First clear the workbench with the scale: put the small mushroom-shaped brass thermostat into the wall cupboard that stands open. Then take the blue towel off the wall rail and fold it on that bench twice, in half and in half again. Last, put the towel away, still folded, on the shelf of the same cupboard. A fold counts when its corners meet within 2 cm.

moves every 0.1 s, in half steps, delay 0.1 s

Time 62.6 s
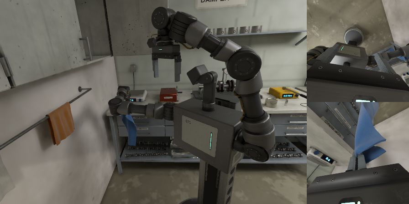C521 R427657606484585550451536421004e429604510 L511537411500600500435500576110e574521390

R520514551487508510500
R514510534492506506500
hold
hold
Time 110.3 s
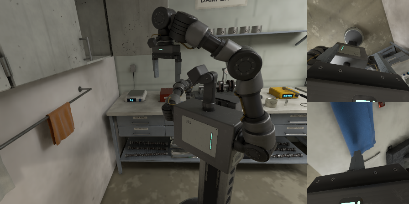C521 R586664665508591540516459590000e552594581 L511537411500600500435500576110e574521390

hold
hold
R501514513508500500500
R499530524517500500500
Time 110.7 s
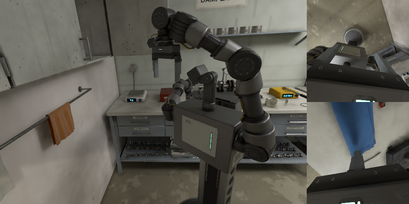C521 R586664665508591540516459590000e552593581 L511537411500600500435500576110e574521390

R499536521514500500500
R500530508508500500500e480520509
R503518492e482512507
R503506483
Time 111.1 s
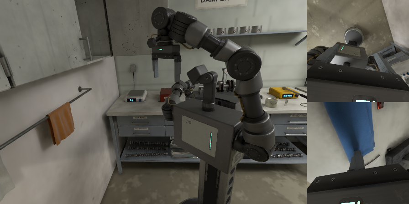C521 R586669669508588547516452586000e549597582 L511537411500600500435500576110e574521390

R501500479
R503498480
R500500486
R501500493
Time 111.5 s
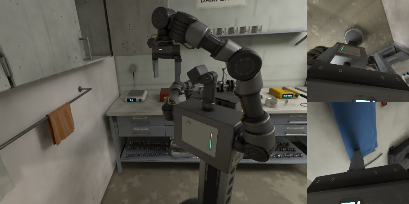C521 R586670665508587548516452586000e545596583 L511537411500600500435500576110e574521390

R501500499
hold
hold
R500500492e486504503
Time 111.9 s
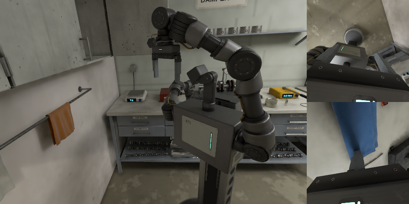C521 R586670665508588548516452586000e544595583 L511537411500600500435500576110e574521390

R499502484
R499502479500500497500
R499500482
R500498486
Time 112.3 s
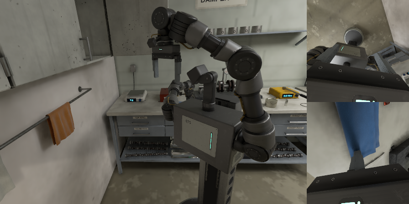C521 R586671662508587548516452586000e541595584 L511537411500600500435500576110e574521390

hold
hold
hold
hold
